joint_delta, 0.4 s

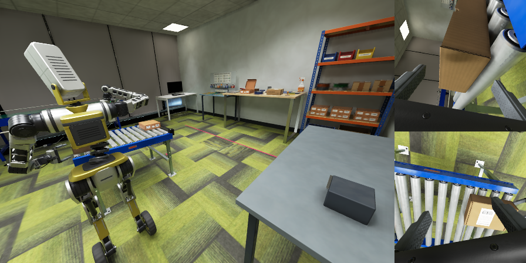R joints 91 58 -64 119 98 -105 40, 388 -222 1032, 16 6 -98, -37 93 0, 100. L joints 27 22 -24 50 129 -57 -21, 569 146 749, 52 -85 -6, 0 7 -100, 110. Torso joints 355. Base. Camera -1013 60 1282, 68 -63 -36, -70 -72 -6

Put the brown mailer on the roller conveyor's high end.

L436570540571518467519500 B500500500
